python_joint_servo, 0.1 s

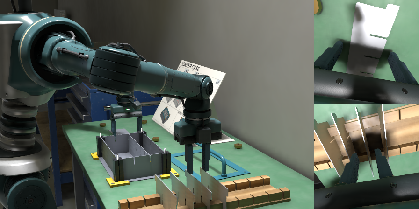R joints 67 90 -84 117 -98 75 -53, 332 -423 112, 0 0 -100, 99 -16 0, 32. L joints 81 44 -112 104 -104 65 -34, 417 196 25, 0 0 -100, -99 15 0, 90. Torso joints 481. Base. Camera -262 -1315 529, 46 86 -23, 88 -48 -3
right.servo_j([1.171, 1.578, -1.468, 2.042, -1.706, 1.307, -0.924])
right.gripper.move(0.032)
left.servo_j([1.421, 0.766, -1.947, 1.818, -1.814, 1.141, -0.599])
left.gripper.move(0.090)
torso.move(0.481)
base.move(0.000, 0.000, 0.000)

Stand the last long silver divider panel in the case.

left.servo_j([1.397, 0.759, -1.955, 1.802, -1.839, 1.119, -0.594])
left.gripper.move(0.084)
